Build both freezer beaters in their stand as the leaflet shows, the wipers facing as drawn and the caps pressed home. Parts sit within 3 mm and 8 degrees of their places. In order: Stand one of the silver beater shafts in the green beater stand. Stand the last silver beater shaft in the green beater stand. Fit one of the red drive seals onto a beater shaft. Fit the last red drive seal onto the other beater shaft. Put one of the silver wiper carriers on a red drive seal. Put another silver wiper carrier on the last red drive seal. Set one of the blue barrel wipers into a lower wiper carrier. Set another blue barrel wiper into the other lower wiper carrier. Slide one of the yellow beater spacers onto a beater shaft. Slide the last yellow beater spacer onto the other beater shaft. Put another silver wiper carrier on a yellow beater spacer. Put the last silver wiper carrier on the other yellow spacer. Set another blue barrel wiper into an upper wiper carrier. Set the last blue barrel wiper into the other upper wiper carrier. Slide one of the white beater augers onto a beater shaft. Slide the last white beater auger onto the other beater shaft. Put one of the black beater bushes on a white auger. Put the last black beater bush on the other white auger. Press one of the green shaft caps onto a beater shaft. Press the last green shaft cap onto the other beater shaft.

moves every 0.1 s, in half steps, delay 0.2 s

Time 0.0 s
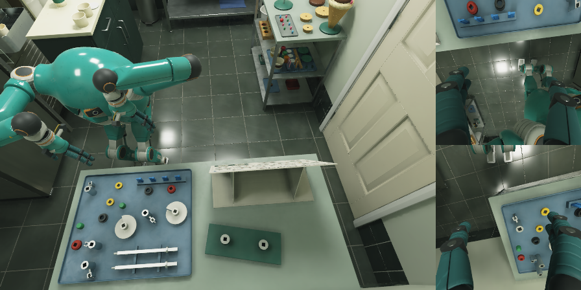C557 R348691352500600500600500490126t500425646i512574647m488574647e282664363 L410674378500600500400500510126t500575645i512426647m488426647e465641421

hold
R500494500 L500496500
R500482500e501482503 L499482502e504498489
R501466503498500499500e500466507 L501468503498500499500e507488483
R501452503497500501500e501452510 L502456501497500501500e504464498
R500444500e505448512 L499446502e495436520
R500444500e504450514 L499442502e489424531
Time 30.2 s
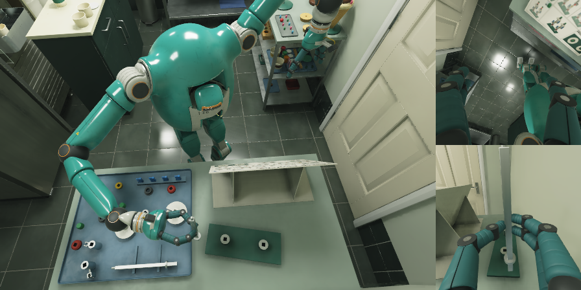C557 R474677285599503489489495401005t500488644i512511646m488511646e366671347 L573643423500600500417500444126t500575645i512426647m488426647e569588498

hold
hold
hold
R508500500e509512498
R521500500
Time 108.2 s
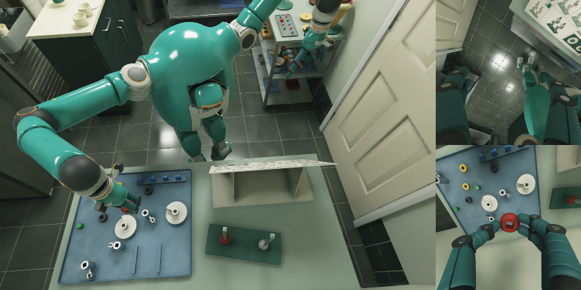C557 R425659297500600500599500487027t500479645i512523647m488523646e368620342 L573643423500600500417500444126t500575645i512426647m488426647e568587498

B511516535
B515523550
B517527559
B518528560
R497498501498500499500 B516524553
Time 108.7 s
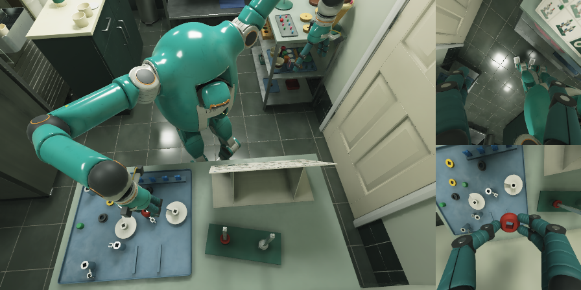C557 R451660294500600501600500499027t500479645i512523647m488523646e395620330 L583643436500600500424500435126t500575645i512426647m488426647e570587513

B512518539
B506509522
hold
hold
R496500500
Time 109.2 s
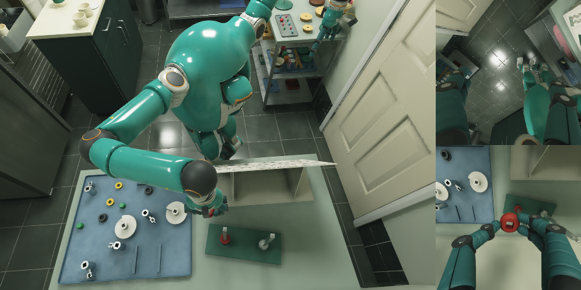C557 R486659294499600500599501514027t500479645i512523647m488523646e419620322 L595643455500600499435499424126t500575645i512426647m488426647e570587526

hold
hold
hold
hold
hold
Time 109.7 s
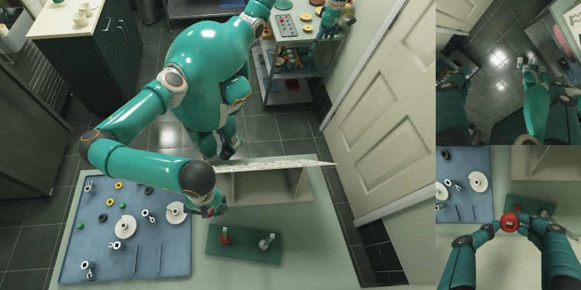C557 R485659294500600500599500513027t500479645i512523647m488523646e418620322 L594643455500600500434500424126t500575645i512426647m488426647e570587526

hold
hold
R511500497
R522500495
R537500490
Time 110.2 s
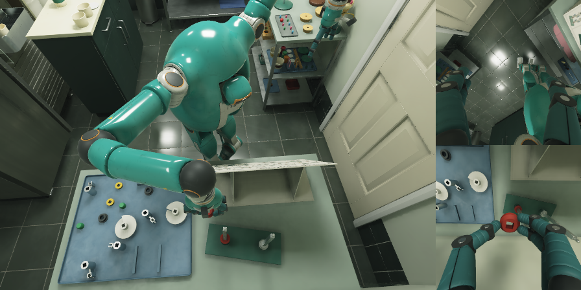C557 R485659294500600500599500513027t500479645i512523647m488523646e419620322 L594643455500600500434500424126t500575645i512426647m488426647e570587526

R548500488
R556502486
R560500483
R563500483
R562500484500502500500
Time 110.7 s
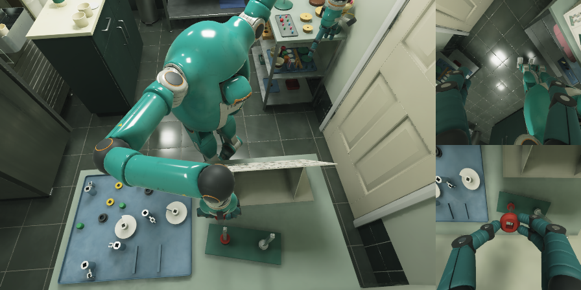C557 R497659291500600500599500513027t500479645i512523647m488523646e433624316 L594643455500600500434500424126t500575645i512426647m488426647e570587526

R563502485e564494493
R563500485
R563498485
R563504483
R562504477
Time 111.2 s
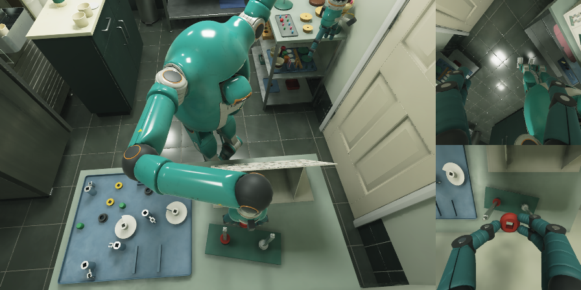C557 R514659287500600501599500512027t500479645i512523647m488523646e451624314 L594643455500600500434500424126t500575645i512426647m488426647e570587526

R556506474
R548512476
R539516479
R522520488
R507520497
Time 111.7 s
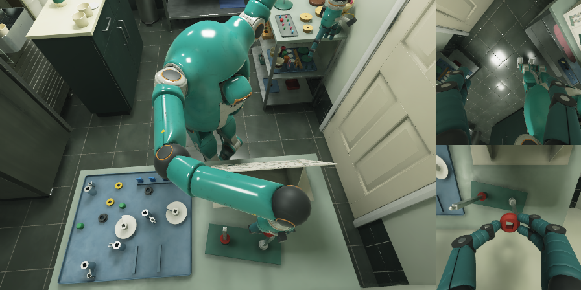C557 R530662280500600501599500512027t500479645i512523647m488523646e469625316 L594643455500600500434500424126t500575645i512426647m488426647e570587526

R500514500e492500497
R500504500498500499500
hold
hold
hold
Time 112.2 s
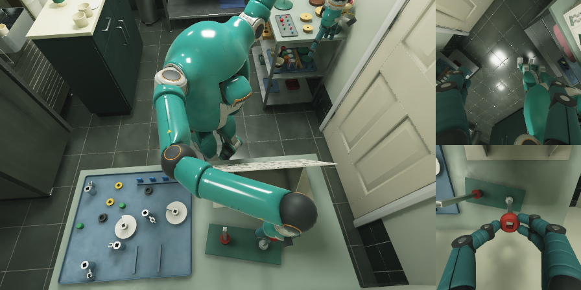C557 R531665279500600500599500512027t500479645i512523647m488523646e469626316 L594643455500600500435500424126t500575645i512426647m488426647e570587526

hold
R500502500
R500504500
R500506500
R500508500
R500510500
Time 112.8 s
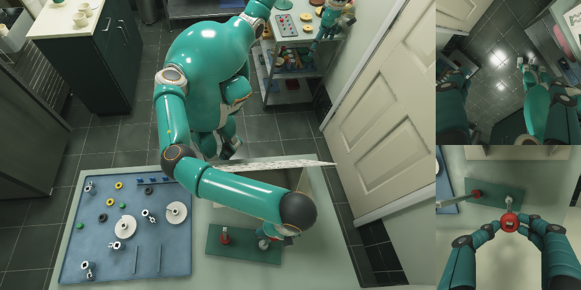C557 R531666279500600500599500512027t500479645i512523647m488523646e469626316 L594643455500600500434500424126t500575645i512426647m488426647e570587526

R500512500
R500510500t500511496i500488496m500489497
R500508500
R500506500
R498506499
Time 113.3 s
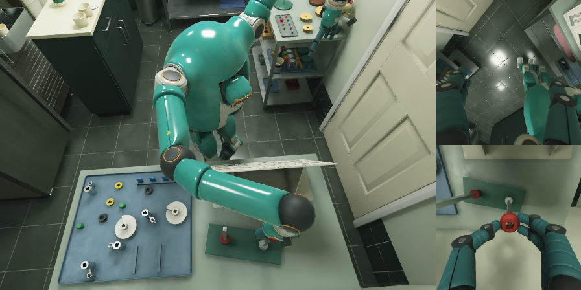C557 R532668279500600500599500512027t500478645i512522646m488522646e468627315 L594643455500600500434500424126t500575645i512426647m488426647e570587526

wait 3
R502500501
R502502501
hold
R500504500
R500506500t500513496i500490497m500491497
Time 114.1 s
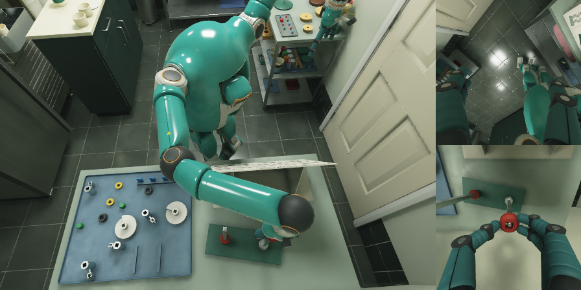C557 R532669279500600500599500512027t500478645i512522646m488522646e468628315 L594643455500600500434500424126t500575645i512426647m488426647e570587526

R500506500
R500504500
R500504500
R500504500
R500504500
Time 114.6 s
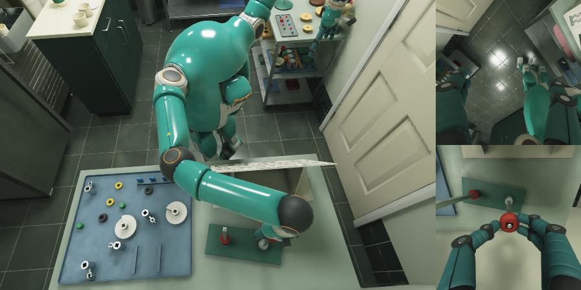C557 R532671279500600500599500512027t500478645i512522646m488522646e468629315 L594643455500600500434500424126t500575645i512426647m488426647e570587526

R500506500
R500508500
R500510500
R500512500
R500512500
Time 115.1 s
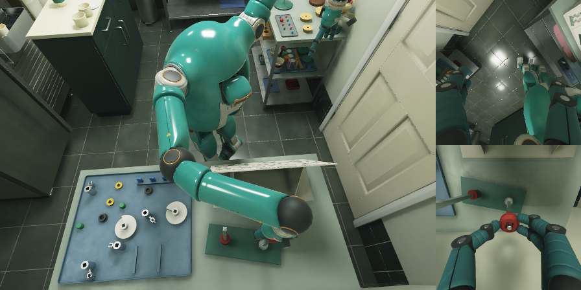C557 R532672279500600500599500512027t500478645i512522646m488522646e467630315 L594643455500600500434500424126t500575645i512426647m488426647e570587526

R501510498
R501510498
R500512500
R499512502
R500510500
